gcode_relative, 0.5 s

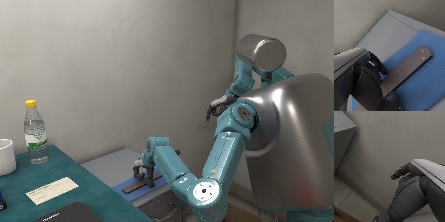R 429 19 152, 0 0 -100, 100 0 0, 72, tips 15 -12 123, 15 105 123, 6 43 74. L 454 418 -1, -1 0 -100, -100 0 1, 26, tips 16 -18 107, 16 -76 107, 6 -44 74. Camera -351 1026 631, 70 -64 -32, -67 -74 -1

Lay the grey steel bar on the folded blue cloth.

T1 G91 G1 X0.0 Y0.0 Z0.0 A0.0 B0.0 C0.0 S71.2
T2 G91 G1 X-1.5 Y6.2 Z26.8 A0.0 B0.0 C0.0 S37.9
T2 M100 (thumb) -1.3 9.4 9.3
T2 M100 (index) -1.1 -7.9 9.5
